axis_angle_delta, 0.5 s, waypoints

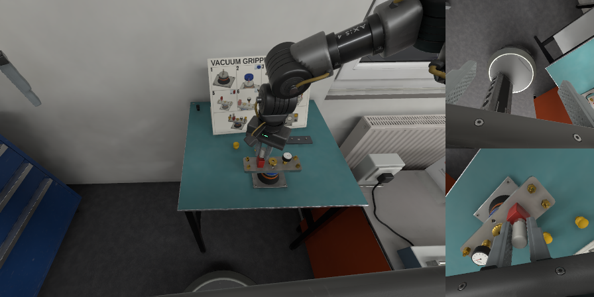R 486 -163 137, 0 0 -100, 57 82 0, 20. L 391 340 421, 0 0 -100, 61 -79 0, 110. Base. Camera 126 -6 623, 63 -5 -78, -9 -100 0

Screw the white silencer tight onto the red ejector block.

right position: 0.0 0.0 0.0; rotation: 0.00 0.00 -1.00 10.5; gripper: 1.6
left position: 0.0 0.0 0.0
base: 0.0 0.0 0.0
